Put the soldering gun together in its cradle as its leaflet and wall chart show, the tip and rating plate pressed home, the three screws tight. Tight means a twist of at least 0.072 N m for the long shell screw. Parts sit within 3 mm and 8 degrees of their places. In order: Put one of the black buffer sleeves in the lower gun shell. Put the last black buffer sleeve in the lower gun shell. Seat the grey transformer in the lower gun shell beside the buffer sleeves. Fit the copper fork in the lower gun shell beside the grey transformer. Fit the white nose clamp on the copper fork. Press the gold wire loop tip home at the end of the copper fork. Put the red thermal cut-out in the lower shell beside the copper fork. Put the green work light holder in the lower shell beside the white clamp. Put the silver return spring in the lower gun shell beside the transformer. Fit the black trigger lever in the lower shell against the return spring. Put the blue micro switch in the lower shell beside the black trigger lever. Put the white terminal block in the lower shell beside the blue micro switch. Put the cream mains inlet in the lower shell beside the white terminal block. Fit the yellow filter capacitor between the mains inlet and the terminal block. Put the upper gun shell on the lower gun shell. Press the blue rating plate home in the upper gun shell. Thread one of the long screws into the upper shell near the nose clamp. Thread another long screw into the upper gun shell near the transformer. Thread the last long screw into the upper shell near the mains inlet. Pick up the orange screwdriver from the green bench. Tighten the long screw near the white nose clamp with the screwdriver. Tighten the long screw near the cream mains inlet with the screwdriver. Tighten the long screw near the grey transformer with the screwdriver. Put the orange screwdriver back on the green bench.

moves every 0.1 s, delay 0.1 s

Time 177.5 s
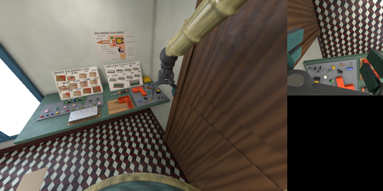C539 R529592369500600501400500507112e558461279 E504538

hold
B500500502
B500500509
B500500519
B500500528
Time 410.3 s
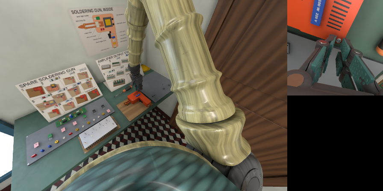C548 R487646406509599511416501554016e505486342 E473547

R493502501500444501500
R493502499500444500500
R492502497499444500500
R492502496499444500500e563515525
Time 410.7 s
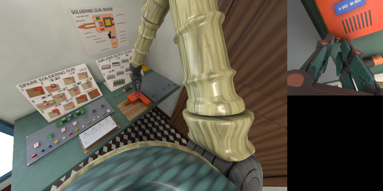C548 R483646406497599513404501474016e527487350 E473547

R494502495500444501500
R495502494500444501500
R496502493500444501500
R497502493499446501500
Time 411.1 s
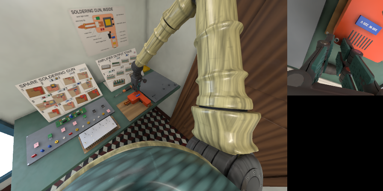C548 R480646404488599506455500411016e554498360 E473547

R499502493499447501500e555540519
R501502493500446501500e546540516
R502501493500447501500e537537514
R503501494500448501500e529532511
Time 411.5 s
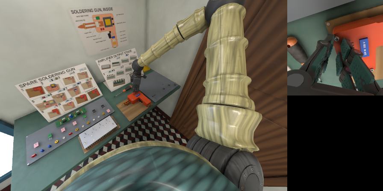C548 R480646400488599495533499406016e574513367 E473547

R504501495500449501500e521528509
R505501495499449500500e515525508
R506501496499448500500e509523508
R506501498499447501500e508518506
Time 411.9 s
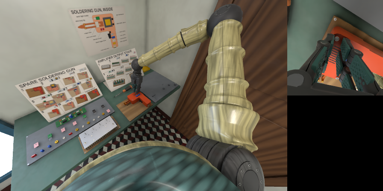C548 R483646398495599487590499457016e580524370 E473547

R507501499499447501500e504514505
R507501500500447500500e502513505
R507501500500446500500e501511504
R507501502499445500500e499509504
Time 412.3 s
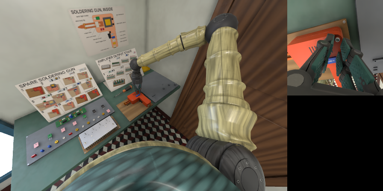C548 R486646398505599487593500537016e582530372 E473547

R506501503499446500500e499507503
R504501504499452499500e499506503
R503501504500462499484
R502501502500478500500
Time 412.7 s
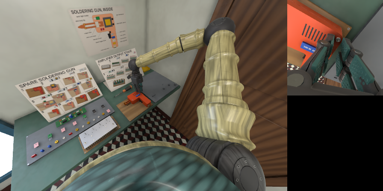C548 R488646400513599493546500589015e582532373 E473547

hold
hold
R500501499
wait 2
R499501497500515499500
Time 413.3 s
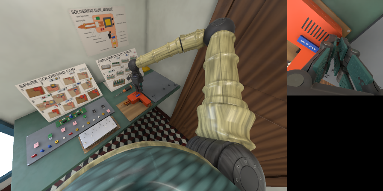C548 R488646401513599494540500592008e582532373 E473547

R498502495500531499500
R496502494500543499500e500497499
R495502494500551500500e501499499
R494502495500555500500e500495498
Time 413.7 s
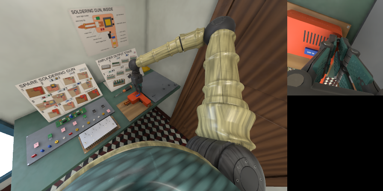C548 R487646399508599488585500553008e582531373 E473547

R493502496500556499500e499492497
R492502498500555499500
R493502499500554500500
R493502501500554500500e496486495
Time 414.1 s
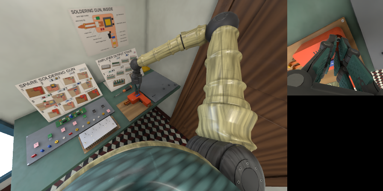C548 R483646398497599487597500475008e581526371 E473547

R494502502499553500500e494484495
R495502503499553499500e490481494
R496502504500552499500e485477493
R497502504500552499500e480473491
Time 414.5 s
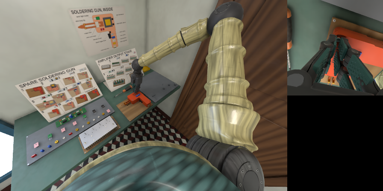C548 R481646400488599493551500414008e577518368 E473547

R498502505500553500500e473470490
R500502505500554500500
R501502505500554500500
R503502505500555499500
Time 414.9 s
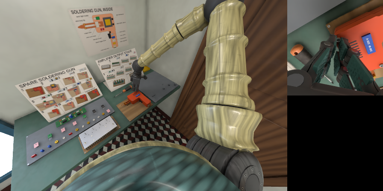C548 R480646403486599504476500403008e563503363 E473547

R504503504500556499500
R505503503500556499500e436470479
R507503502500557499500
R508503501500557499500
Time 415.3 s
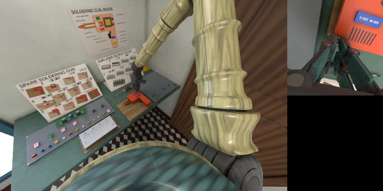C548 R482646406493599512412500452008e538490354 E473547

R508503500500557499500
R508503498501557499500
R509503497501557498500
R508503495500556498500e449501482
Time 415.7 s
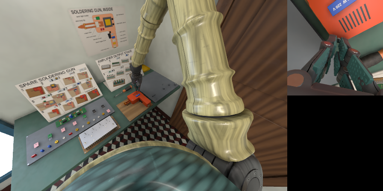C548 R486646406504599513406500533008e513486345 E473547

R507503494501556498500e455504484
R507503492501556498500e456506485
R505503491501556499500
R504503491500556498500
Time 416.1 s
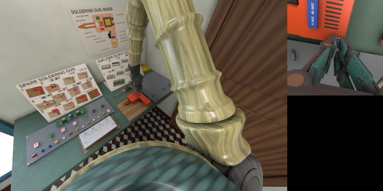C548 R488646404512599505461500592008e497487338 E473547

R502503490500556498500
R501503491500552498500
R500503492500544498500e475510493
R500503494500531498500e483508495
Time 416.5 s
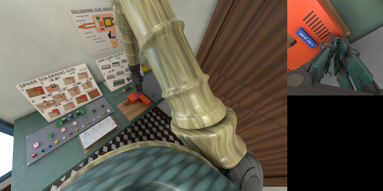C548 R488646401513599495535501594008e485491334 E473547

R500503496500515498500e490505497
R501503497500505499500e494503499
hold
hold
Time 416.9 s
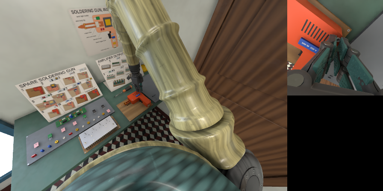C548 R488646401512599494547500588008e483492333 E473547

hold
R501503498499501499515
R501503498499501499508
hold
hold
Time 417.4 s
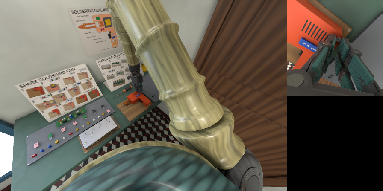C548 R488646400512599493547500588018e483492334 E473547

hold
hold
R500503499500500499500
hold
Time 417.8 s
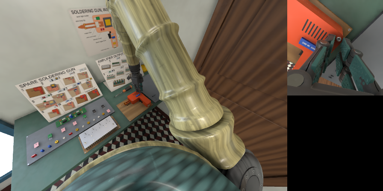C548 R488646400512599493547500588016e483492333 E473547

hold
hold
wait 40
R501503501500494499500
R502503503499479500500
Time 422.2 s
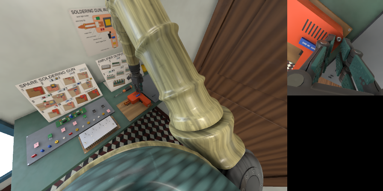C548 R488646401513599494543500590016e483492333 E473547

R502503505499464500500
R501503506500451500500e522493508
R499503507500444500500e528493511
R497503507500442500500e531494512
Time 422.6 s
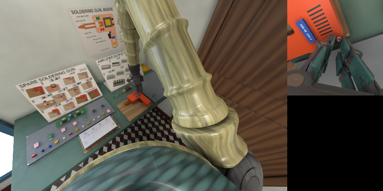C548 R489646403514599503477501597015e493488337 E473547

R495503507500442500500e534495514
R494503506500442500500e538496516
R494502505500442500500
R493503503499441500500
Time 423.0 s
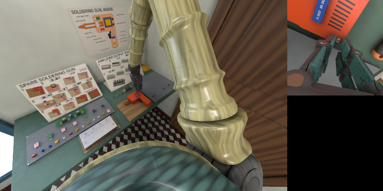C548 R486646406507599512410501544017e510486343 E473547

R493503500499441500500
R493503496499441501500e559509523
R493503495499441501500e565515525
R494503495500442501500e568522526
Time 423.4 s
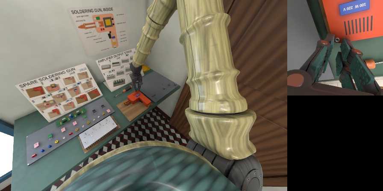C548 R482646406495599512409500457016e534489353 E473547

R495503494500443501500e568529525
R496503493500445500500e564534523
R498503493500447500500e558538521
R499503493499448501500e551538518
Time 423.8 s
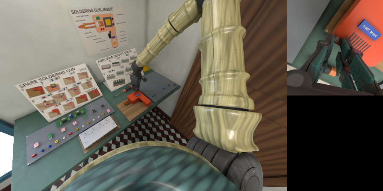C548 R480646403488599504471500404016e562503363 E473547

R501503493499449501500e542537515
R502502493500449501500e535535513
R503502494500449501500
R504502495499450501500
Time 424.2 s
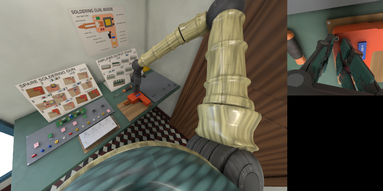C548 R481646400489599493547499411016e576517368 E473547

R505502495499449501500e516526508
R505502495499449501500e512524507
R506502496499449501500e507519506
R506502498499447500500e504517506
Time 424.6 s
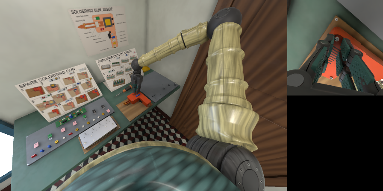C548 R483646398496599487595500469016e581526371 E473547

R507502499499446500500e502515506
R507502500499445500500e500512505
R507502501499445500500e497511505
R506502502499445499500e498509504
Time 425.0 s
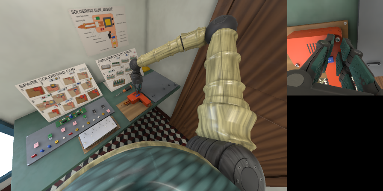C548 R486646399507599488587500550015e582531373 E473547

R505502503499452499500e498507503
R504502503498461499484e499505502
R503502502499477499500
R501502500500492499500
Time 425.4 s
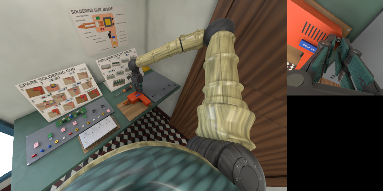C548 R488646400513599493546500589008e582533374 E473547

hold
hold
hold
R499502497499516500500
R498502495499533500500
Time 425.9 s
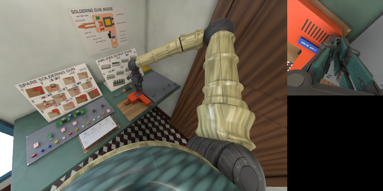C548 R488646400513599493547500588008e582533373 E473547

R496503494500545500500e500497499
R494503494500552499500e500497499
R493503495499555499500e500494498
R493502497499556499500e499492497
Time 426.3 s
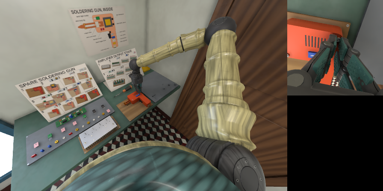C548 R486646398505599487592500538008e583530373 E473547

R493503498500556499500e498491497
R493503500500555499500e497488496
R493502501499554499500e495485495
R494503502499553500500e492483495
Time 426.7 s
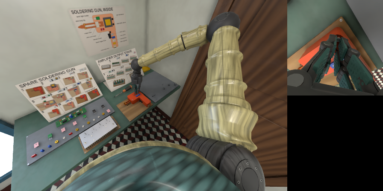C548 R483646399494599487591500459008e581525371 E473547

R495503503500552500500e490479494
R496503504499552500500e485477493
R497503505499553500500e479474492
R499503505499553500500e473471490
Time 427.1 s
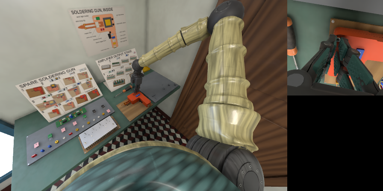C548 R480646401487599495537500407008e575515367 E473547

R500503505499552500500e466468489
R502503505499553499500e457465486
R503503505500554499500e447464483
R505504504500556499500e439464480
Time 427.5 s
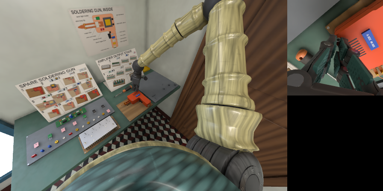C548 R480646404487599505461499408008e558500361 E473547

R506504503500558499500e431467478
R507504502500560498500e426472476
R508504500500560498500e427479475
R509504499501560499500e431486476
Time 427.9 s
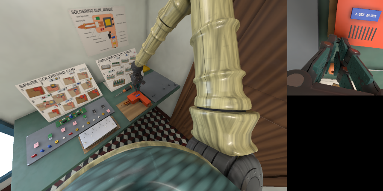C548 R483646407496599512405500469008e531489352 E473547

R509504497501560499500e437493478
R509504495500560498500
R508504494500560498500
R507504492501560498500
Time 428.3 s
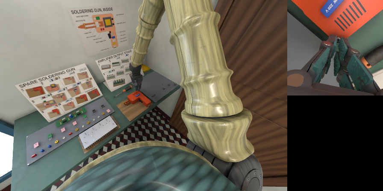C548 R487646406507599510416500554008e509486343 E473547

R506504491501560498500e455507485
R504504490500559498500e461509488
R503504490500559498500e462511489
R501504490500554498500e466511490
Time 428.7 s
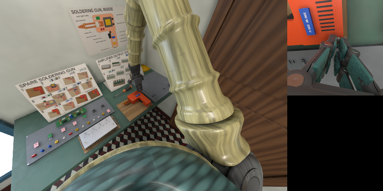C548 R488646403513599501489501599008e493489337 E473547

R500504491500546498500e472511492
R500504494500531498500e480508495
R500504496499514498500
R501504497499505498500
